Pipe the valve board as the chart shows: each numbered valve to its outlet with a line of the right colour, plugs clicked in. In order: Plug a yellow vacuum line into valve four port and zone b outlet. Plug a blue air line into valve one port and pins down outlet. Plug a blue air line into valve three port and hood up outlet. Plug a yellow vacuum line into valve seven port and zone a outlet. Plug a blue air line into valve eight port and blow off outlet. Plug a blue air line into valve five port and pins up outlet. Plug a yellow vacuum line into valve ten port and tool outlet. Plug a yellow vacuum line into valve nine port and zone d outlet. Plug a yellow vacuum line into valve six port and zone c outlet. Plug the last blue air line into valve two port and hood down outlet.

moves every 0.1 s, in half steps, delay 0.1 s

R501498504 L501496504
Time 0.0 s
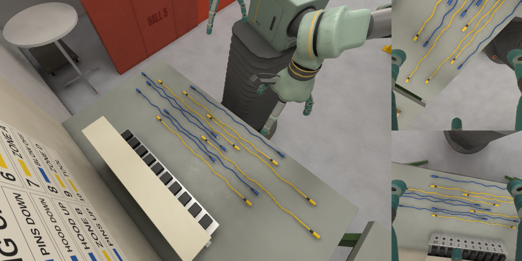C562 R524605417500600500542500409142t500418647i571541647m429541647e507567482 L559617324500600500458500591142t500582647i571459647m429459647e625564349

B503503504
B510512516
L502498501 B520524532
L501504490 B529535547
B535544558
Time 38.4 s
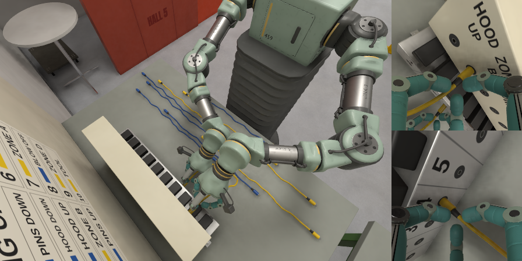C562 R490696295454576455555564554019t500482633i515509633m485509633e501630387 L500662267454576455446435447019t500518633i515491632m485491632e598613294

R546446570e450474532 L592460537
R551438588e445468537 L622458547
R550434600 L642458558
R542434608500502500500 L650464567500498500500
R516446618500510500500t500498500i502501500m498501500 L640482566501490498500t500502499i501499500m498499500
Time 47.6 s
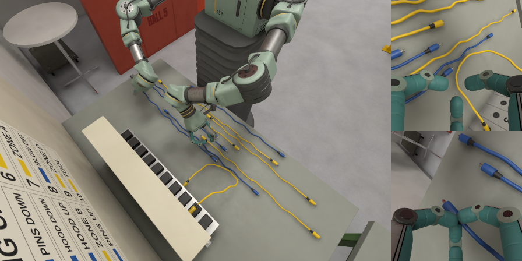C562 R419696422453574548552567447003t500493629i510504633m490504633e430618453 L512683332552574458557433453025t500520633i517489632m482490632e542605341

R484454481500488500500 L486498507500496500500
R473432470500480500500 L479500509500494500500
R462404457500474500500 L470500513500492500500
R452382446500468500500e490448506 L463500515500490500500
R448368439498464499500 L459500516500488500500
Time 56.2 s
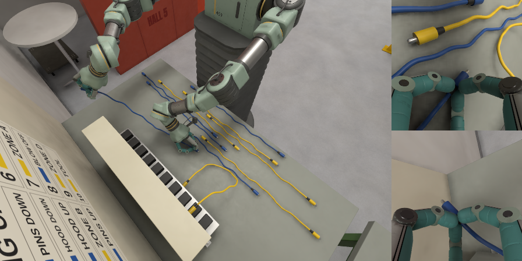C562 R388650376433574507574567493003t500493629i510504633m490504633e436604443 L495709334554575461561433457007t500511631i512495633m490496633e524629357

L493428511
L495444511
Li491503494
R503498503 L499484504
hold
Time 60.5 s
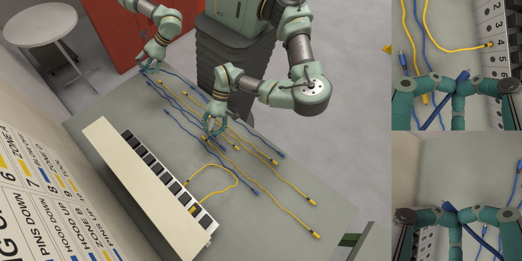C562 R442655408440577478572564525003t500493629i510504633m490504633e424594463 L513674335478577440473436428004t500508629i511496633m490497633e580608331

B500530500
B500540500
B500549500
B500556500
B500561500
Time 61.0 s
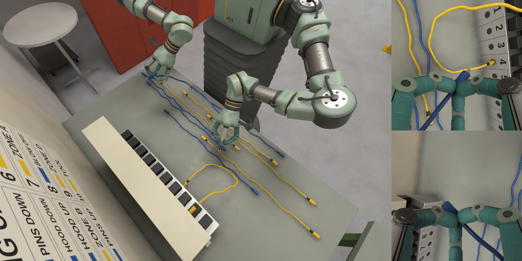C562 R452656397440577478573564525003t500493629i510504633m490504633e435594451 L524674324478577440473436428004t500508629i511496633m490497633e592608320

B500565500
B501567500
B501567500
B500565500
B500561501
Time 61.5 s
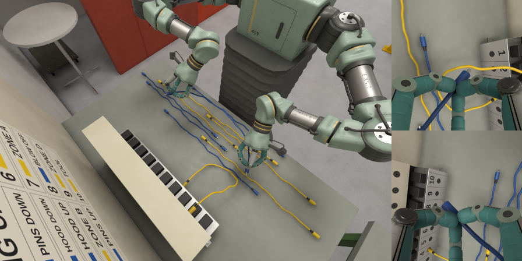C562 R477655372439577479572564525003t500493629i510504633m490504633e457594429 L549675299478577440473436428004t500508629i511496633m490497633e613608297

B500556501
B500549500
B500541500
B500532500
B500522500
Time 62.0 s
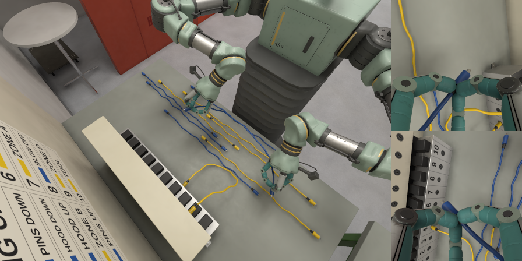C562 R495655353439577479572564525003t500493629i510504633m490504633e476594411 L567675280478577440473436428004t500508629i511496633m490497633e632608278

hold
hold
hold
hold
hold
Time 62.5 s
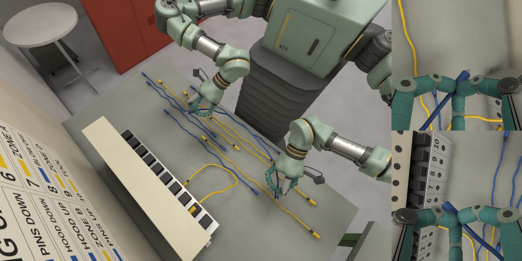C562 R497656352440577478573564525003t500493629i510504633m490504633e479594407 L568674278478577440473436428004t500508629i511496633m490497633e635608274

hold
hold
hold
hold
hold
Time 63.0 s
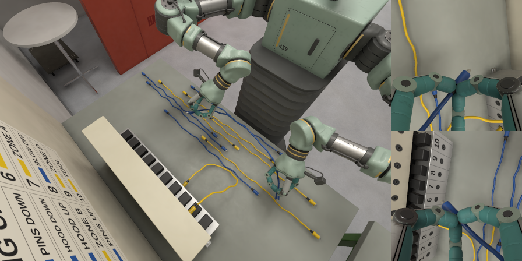C562 R498655351439577479572564525003t500493629i510504633m490504633e480594406 L569675278478577440473436428004t500508629i511496633m490497633e636608274

R504496493500496500500 L497496505500504500500
R511494474500490500500 L492496506500510500500
R520492441500480500500 L486494507500520500500
R528490410500470500500 L477494510500530500500
R536486379500460500500 L468494512500540500500
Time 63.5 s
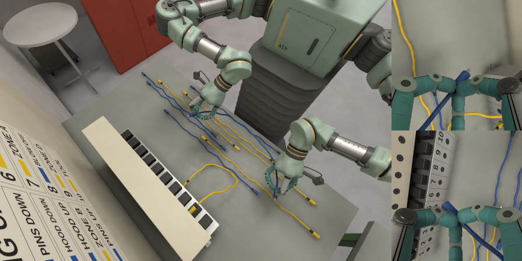C562 R499655346441577475571564530003t500493629i510504633m490504633e480595404 L567674279474577441469436430004t500508629i511496633m490497633e637608274

R541484356500454500500 L459496514500548500500
R538484342498452499500e538574436 L448502507499548502500
R528486340498456501500e545578433 L437512496499546502500
R505496342498464501500e548576436 L417530472499534502500
R480504348498476501500 L399546450500524500500t500498500i491503494m509503494
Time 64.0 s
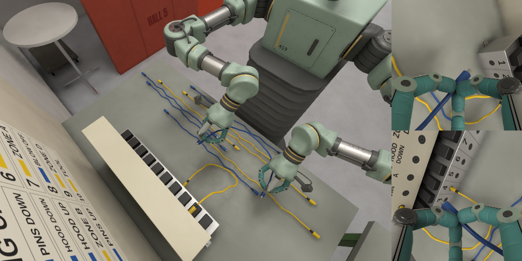C562 R506653316451577460559564549003t500493629i510504633m490504633e487606393 L557676279458577452449436442004t500508629i511496633m490497633e640610274

R461512366 L390556440i490503493m510503493
R452518386 L393560443t500497499i489504492
R453520411 L403554460499502502500m511504492
R459524429 L411546478
R462526442 L415542494
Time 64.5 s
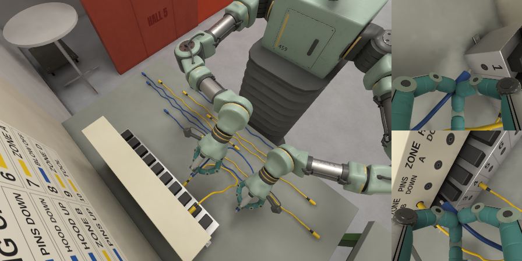C562 R499656290454577456555564554003t500493629i510504633m490504633e496614381 L537687268454577455445436446003t500507629i510496633m490496633e628615275

R463528451 L415538502
R467524460 L426532505
R475518471 L443524505
R484508483 L466512503
R493502494 L484504504
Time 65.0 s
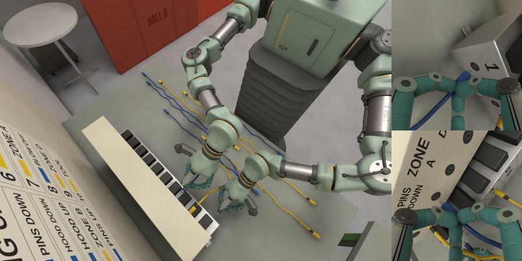C562 R492662281454577455555564554003t500493629i510504633m490504633e502617376 L522694268454577455445436446003t500507629i510496633m490496633e613621279

hold
hold
hold
hold
hold
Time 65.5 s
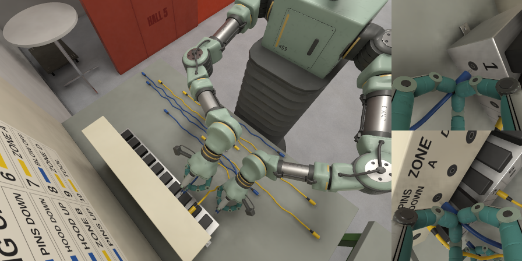C562 R492662280454576455555565553003t500493629i510504633m490504633e503618376 L521695268454577455445436447003t500507629i510496633m490496633e611622280

hold
hold
hold
hold
hold
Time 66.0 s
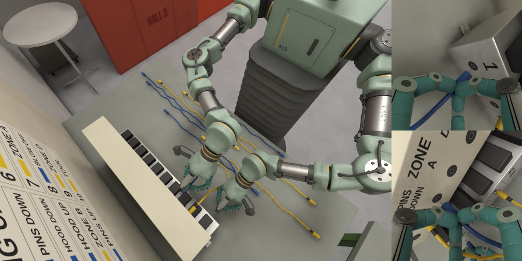C562 R492662280454576455555565553003t500493629i510504633m490504633e503618376 L521695268454577455445436446002t500507629i510496633m490497633e611622280

hold
hold
Lt500499501i491503494m510503494
Lt500500501i492503495m508503495
hold
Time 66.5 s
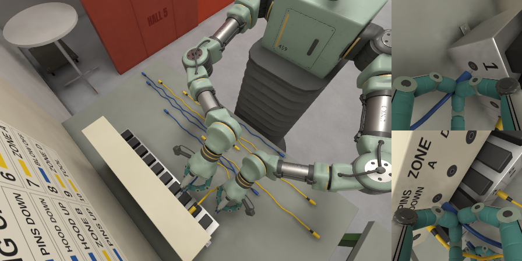C562 R492662280454576455555565553003t500493629i510504633m490504633e503618376 L521695268454577455445436446002t500507629i510496633m490497633e611622280

hold
hold
R498498499 L498502501
R495500495 L492506498
R494504492 L488510497
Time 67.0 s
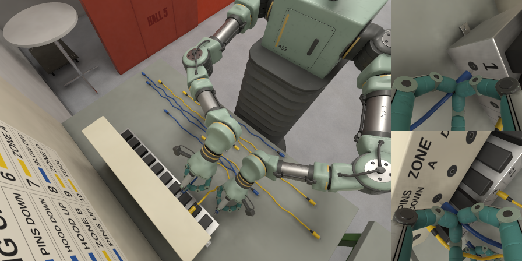C562 R492662280454576455555565553003t500493629i510504633m490504633e503618376 L520695268454577455445436446002t500507629i510496633m490497633e611622280

R492506490 L486510496
R492506490 L486508496
R495504488 L486506498
R496504491 L488504497
R498502493 L490504499
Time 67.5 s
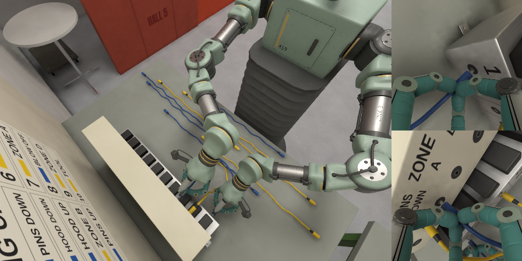C562 R490664277454576455555564553003t500493629i510504633m490504633e505618374 L518697266454577455445436446002t500507629i510497633m490497633e609623281

R495500495 L492500498
R495496497 L492498498
R495492497 L493494496
R495492497 L493492494t500498500i490503494m510503494
R495492497 Li489504493m511504493
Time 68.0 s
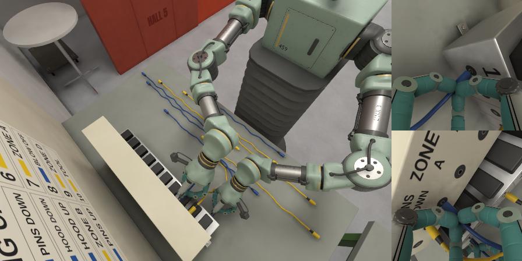C562 R490664275454577455555564553003t500494629i510504633m490504633e507618372 L517698266454577455445436446002t500507629i510496633m490497633e607624282

L495494495t500497499i489505492m512505492
hold
Rt500502500m511495493
Li488505492
Rm511495492
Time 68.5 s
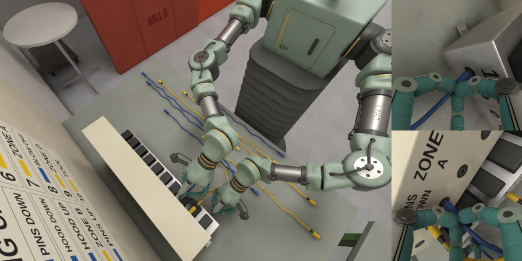C562 R490664275454577455555564553003t500494629i510505633m490505633e508618371 L516698265454577456445436446002t500506629i510496633m490496634e607624282

hold
hold
R489498501t500505498i486492489m516492488 L495494495t500495496i484508487m516508487
R485500500t500507496i483491486m518490485 L492492490t500492495i481510484m519510484
R479498494500500500500i482490485 L488492484
R478496490t500507496m519489484 L482490481
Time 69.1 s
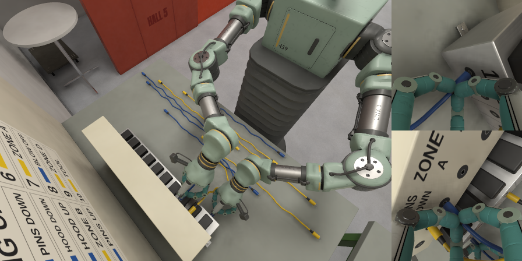C562 R489664275454577455555564554002t500496628i510506633m490505634e508618371 L516698265454577456445436446002t500505629i510495634m490496634e607624282

R478494490
R483496493 Lm520511483
R491496502 L493494494
R496498507 L498494499
R501498513 L503496503
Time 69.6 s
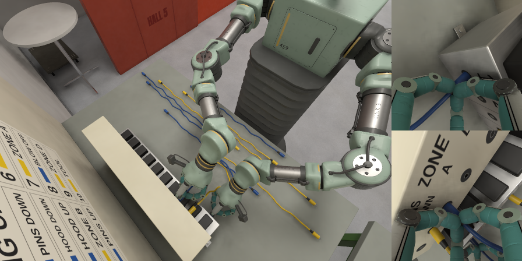C562 R488664274455577455555564554002t500497628i510506634m490506634e509617370 L515697264454577456445436446001t500504629i510494634m490495634e606623283

R504500516 L507496506498498499500
L506496508
hold
Lt500494496i482509485m518509485
Lt500496498i485507488m515508488
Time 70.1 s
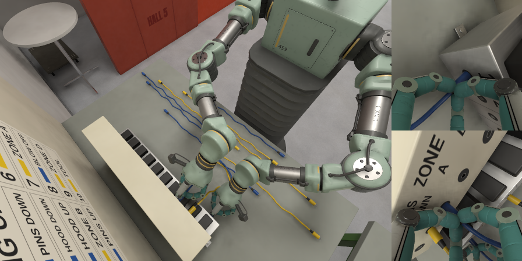C562 R488664274454577455555564554001t500496629i510504634m490504634e507618372 L516698264455577455445436446001t500505629i510496634m490496634e607623282

hold
Rt500508495i481491483 Lt500494497i483508486m517508486
Lt500493495i482509484m519509484
Lt500492494i480510482m520510482
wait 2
R506496510 L506496508t500492495i481509483m520510483
R507496512t500504498i486494488m515493488 L508494510t500496498i486506488m515507488
R510494517t500494502i497500495m503500495 L509492513t500506502i497500495m503500495
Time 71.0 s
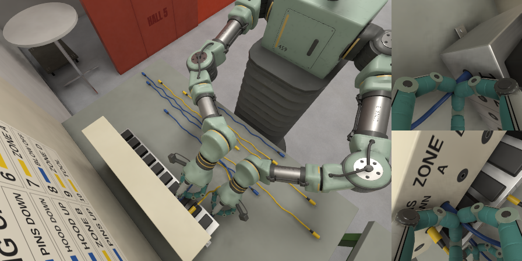C562 R488664275454577455555564553001t500495629i510504634m490504634e507618372 L516698264454577455445436446001t500505629i510496634m490496635e607623282

R513488520t500493503i500502498m500502498 L512490518t500507503i500498498m499498498
R519478522t500486504i506507499m493506499 L517478521t500513503i507493498m493493498
R524466527i508507500m492507500 L523466521498500501500i508493499m492493499
R527462545t500494501i506504500m494504500 L547458508489500510500t500505500i506496500m493494499
R531462570i502501500m498501500 L575456499480500520500t500501500i502499501m495496500
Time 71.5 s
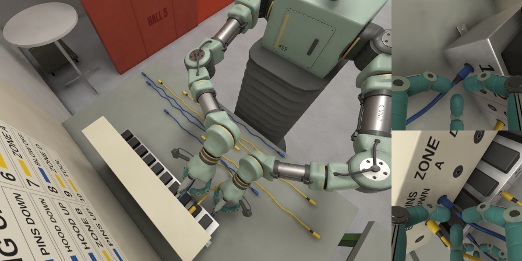C562 R491661278454577455555564553021t500481633i516509632m484509633e505617374 L519694267454576454445435447021t500519633i516491632m484491632e609622281

R539462601t500501499 L610450507471500530500m499499501
R548462624 L630444526465500536500m501501501
R553462634m501500500 L635440561463500538500m502502500e634540492
R553468636t500498500i501501500m499501500 L630442588465500536500t500502500i501499500m500501500
R535482642500506500500 L614450601474494528500
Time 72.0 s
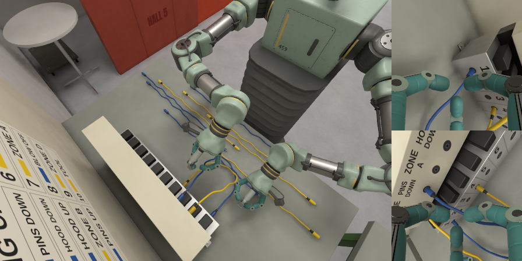C562 R500654298454576454555565553022t500481632i516510632m484509633e493615385 L540684271441555441460417462023t500519633i517490633m483490632e632626277

R510500648502514499500 L596462598485486517500
R475522649502524499500i501500500 L562480577499476502500
R446538647502532499500 L531494556513468489500
R424548645500538500500 L508502539524464480500
R414552643500540500500 L500506531529460477500
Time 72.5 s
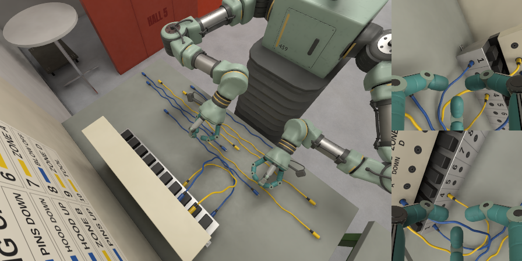C562 R500655323450576459559565548025t500479632i518510632m482510633e483612400 L556678286443547432470412463025t500521633i518489633m482490633e641638281

R413554640500544500500 L501508529531456477500e424546527
R419554634502548501500 L501510527532452482500e421544531
R431552620502554501500 L502510525528448487500e414524527
R442550602501556502500 L498512522523446492500e403478507
R452552589501562502500 L497514520516442494500e383418489
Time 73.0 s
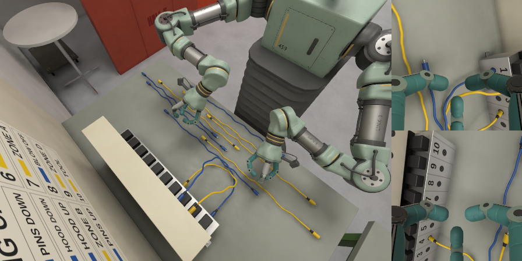C562 R481667353439576478572565525025t500479632i518510632m482510633e475614420 L557682291475569432476428435025t500521633i518489633m482490633e626647286

R454558579501570502500 L497516518513432497500e366370483
R455564575499578502500 L500518515509422498500e358352495
R457566569499584502500 L501518513506414500500e365368516
R460566564499586502500 L501518511504412499500e384402531
R464562557501586502500 L499520510502412501500
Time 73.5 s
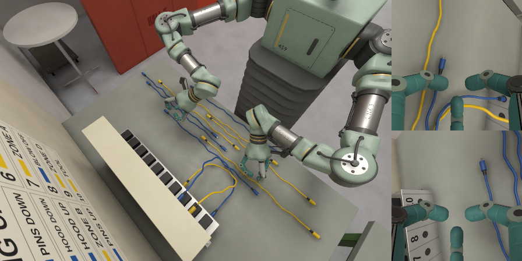C562 R471680369435575510574566487025t500479632i518510632m482510633e475615421 L557686294509574434510433426025t500521633i518489633m482490633e601625285

R468558549501584502500 L499520510502414501500
R472550542501578502500 L500520508500422500500
R476542537501568502500 L500516506500434500500
R484532529500550500500 L501512504500450500500
R490520520500534500500 L501508502500466500500
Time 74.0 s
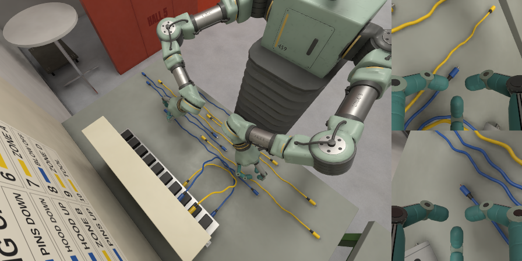C562 R465691379449574543556567452025t500479632i518510632m482510633e477617415 L557690296542574448546433442025t500521633i518489633m482490633e586616292

R497510512
hold
hold
hold
hold
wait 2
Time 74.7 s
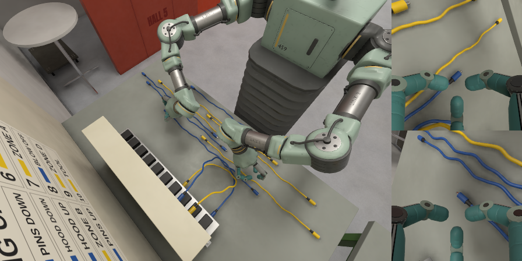C562 R464694381454574549551567446025t500479632i518510632m482510633e477618415 L557691296548574453552433447025t500521633i518489633m482490633e584616293

R504494499 L504498499
hold
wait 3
R502498501 L511502499504498499500t500505500i505497500m495497500
R502500501 L519508499511494497500t500512502i512493503m488493503
R502502501 L538518498520490493500t500515508i519490513m482489513
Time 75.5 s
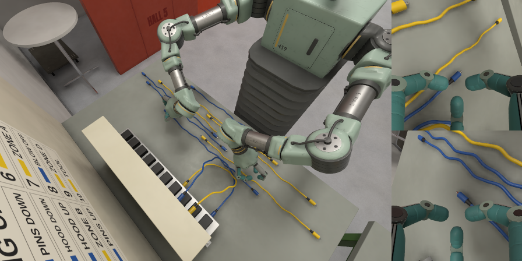C562 R464693381454574549551567446025t500479632i518510632m482510633e477618414 L557692296548574453552433447028t500522633i519489633m481489633e585616293

R504502501500498500500 L551528497529486491500t500522513i516491511m484491511e548540475
R503500503 L553538495529486491500i513493509m487492509
R503500503 L542544497527488493500i506496503
L522542494
R501500502 L501536488
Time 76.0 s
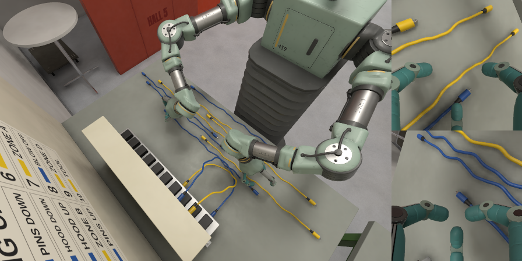C562 R464694381454574548551567446025t500479632i518510632m482510633e477619415 L565698296555578470554440441078t500547647i541477646m459476646e593622289

R501500502500498500500 L481524478
R501502502 L470510471
R501502502 L468496471
R501502502 L470482473498502501500t500496500i497502499m503501498
L476466488491510504500t500489493i490506490m511506488
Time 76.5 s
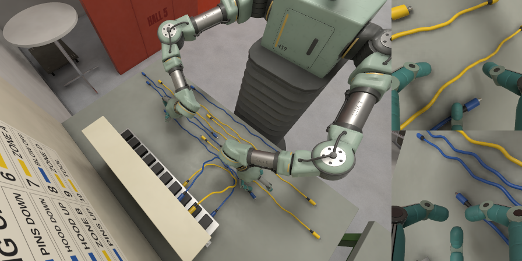C562 R464695382454575548552567447025t500479632i518510632m482510633e477619415 L563703292556578474554441440078t500548646i541476646m460477647e592627291

R501500502499498502500 L481454503481522507500t500488490i490506490
R501500502 L485456519474532512500t500488488i489507489m510506490
L485464525470536513500t500490492i490506494m509505495e486482505
R503502503500498500500 L488476522475532510500t500493496i491505496m509505497e485492509
R503502503 L490486516481524507500t500496499i494503499m506503499
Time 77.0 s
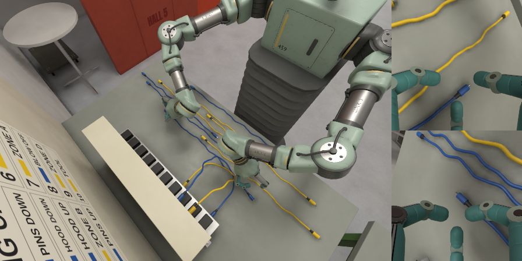C562 R464696382453574547552567447025t500479632i518510632m482510633e477620415 L558696291548577457548437439044t500531634i526485634m475485634e589622291

L494492507t500497500i495503500m505503500
Lt500495500i496502500
Lt500493500
Lt500495498i496502497m503502497
Lt500498500i500501500m500500499
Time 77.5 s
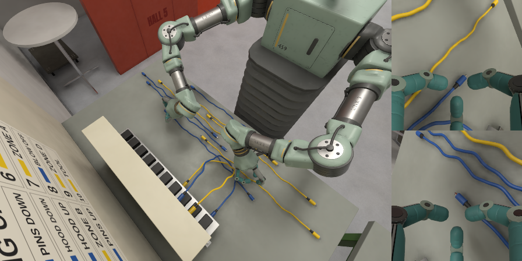C562 R464696382452574547553567447025t500479632i518510632m482510633e478620416 L556694293540574447544433440028t500524633i519489633m482490633e588621292

Lt500499499i496503498m504503498
R501498502 L504502499t500500501i501500501m499499501
R498504506 L506508491i501499501
R493516511 L507522481498502499500
R489530518 L511538468498504499500
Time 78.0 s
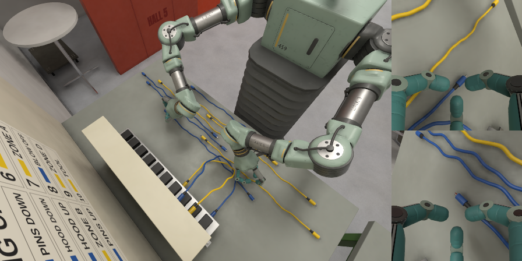C562 R464697382452574547553567447025t500479632i518510632m482510633e478620416 L556695292540574447544433440023t500521633i517490632m483490632e588622292

R487538519 L503548457499506502500m499500501
R487538519 L492550452
R490536514e508542510 L481546456499504502500
R493536511 L477540463
R498534508 L481536472
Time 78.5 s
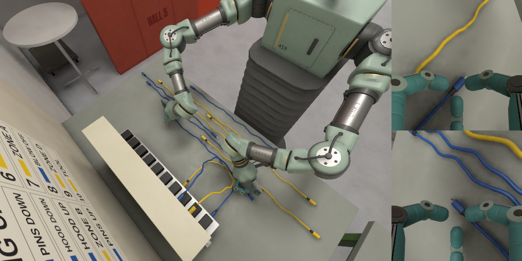C562 R461704385453574547552567447025t500479632i518510632m482510633e478626419 L555705283539574445543433439025t500521633i517490632m482490633e592631292

R498532506 L490530483
R501522502 L498522491
R502514501
L504508499500500500500
R501506502i500502501 Lm499498501
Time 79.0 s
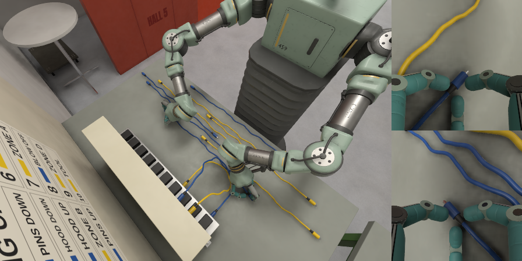C562 R460709386452575547552567447024t500479632i518508632m482509632e479631419 L553709281538574445543433439023t500521633i518492632m483491632e592637294

Rt500505500i496500501m504499500 Lt500495500i496501501m504501501
hold
Rt500505500m505500501 Lt500495500i495500501m504501501
R501504504t500504500i495500501m504500501 Lt500496500i495500500m505501500
Rt500504501i495500501m504500501 Lt500496500i495500500m505501500
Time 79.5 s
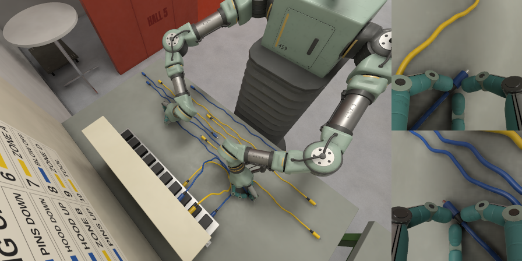C562 R460709386453575547553566447015t500485632i515506632m486506632e479631419 L552709281538575445542434439014t500515633i514495633m486494633e592637295

Rt500504500i495500500m505499500 Lt500496500i495500500m505501500
Rt500502500i495500500m505499500 Lt500500499i499498500m505501500
Rt500499500i497500500m505499500 Li498499500m501499500
Rt500501499i497500498m502500498 Lt500497498i495501497m505501497
Rt500504497i494499495m506498495 Lt500495498i493502496m507502495
